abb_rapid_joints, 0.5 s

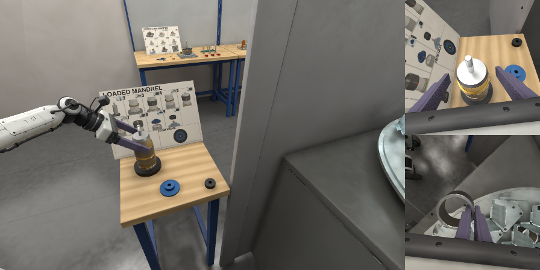R joints 98 69 -78 96 -83 95 -56, 488 -373 302, 20 15 -97, 98 -11 19, 7. L joints 50 74 -57 67 -57 54 -63, 568 492 142, 56 -43 -70, -61 -79 0, 108. Torso joints 403. Base. Camera 150 37 588, 73 34 -59, 42 -91 0
T_ROB_R: MoveAbsJ [98.2,69.3,-77.6,95.5,-82.6,95.1,-56.5], vmax, fine, tool0;
T_ROB_R: g_MoveTo 7.5;
T_ROB_L: MoveAbsJ [50.1,74.3,-56.6,67.4,-57.2,54.0,-63.3], vmax, fine, tool0;
T_ROB_L: g_MoveTo 107.9;
Set_torso [403.2];
Set_base [0.0,0.0,0.0];

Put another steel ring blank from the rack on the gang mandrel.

T_ROB_R: MoveAbsJ [97.8,67.5,-77.9,96.6,-83.0,95.1,-51.2], vmax, fine, tool0;
T_ROB_R: g_MoveTo 0.0;
T_ROB_L: MoveAbsJ [42.9,82.7,-55.2,70.5,-47.1,55.3,-72.1], vmax, fine, tool0;
Set_base [-0.1,0.0,0.0];
